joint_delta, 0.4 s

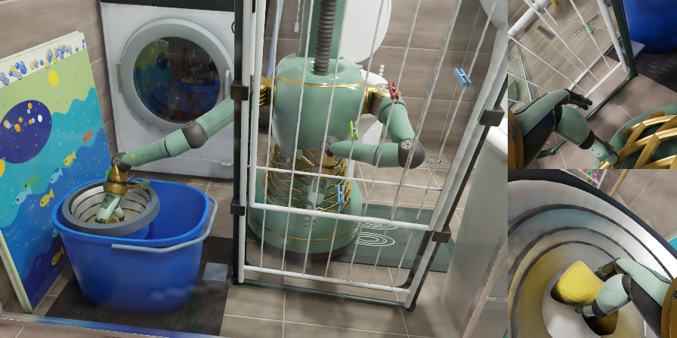R joints 68 33 -64 48 -49 61 112, 362 -530 181, 1 20 -98, 86 -50 -10, 31, tips 12 15 105, 18 59 106, 4 59 105. L joints 78 14 68 134 46 86 -55, 222 0 230, -35 -6 -93, -94 8 35, 81, tips 13 10 103, 18 -89 104, 3 -89 105. Torso joints 89. Camera 1219 -108 895, -88 -5 -48, -9 99 5

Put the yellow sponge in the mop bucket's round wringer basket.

R493502505491502494501539t501481499i500522500m500522499
